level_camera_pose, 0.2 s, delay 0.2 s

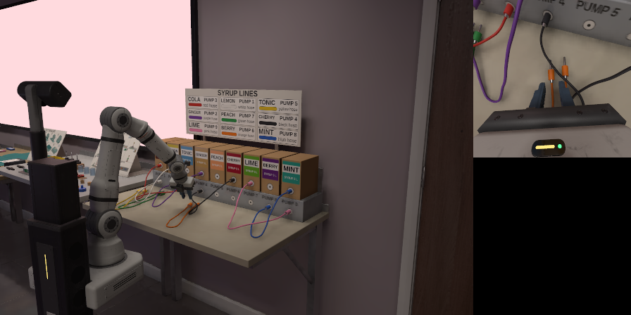R -247 572 1879, 14 85 51, 96 0 -27, 27. Base. Camera 639, 0 20 98, 100 0 0
R438643720514585551596500473027 B500500500

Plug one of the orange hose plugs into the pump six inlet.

R439649723515585550596500472027
